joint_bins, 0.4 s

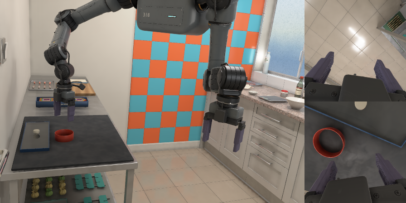R joints 40 59 -81 103 -59 -31 123, 333 -314 92, 1 0 -100, -1 -100 0, 90. L joints -16 -4 29 122 14 -107 -43, 274 420 190, 0 0 -100, 0 -100 0, 94. Torso joints 667. Base. Camera 1080 726 524, -78 -57 -26, -61 79 9

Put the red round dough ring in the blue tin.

138 92 127 100 117 125 146 244 128 128 128 127 128 129 128 255 129 128 128 128
